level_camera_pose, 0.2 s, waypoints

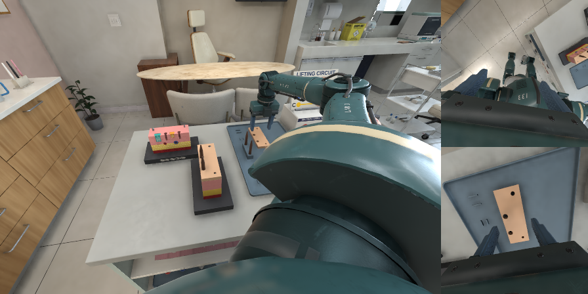R 180 433 655, 0 100 0, 99 0 16, 68. L -260 -10 -48, 0 100 0, 62 0 79, 110. Base. Head -52 40. Camera 1377, 0 64 77, 100 0 0
R545608414500600500599500516068 L435497238500600500562500579110 B500500500 E500500

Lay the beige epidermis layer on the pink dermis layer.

R545609414500600500599500516070
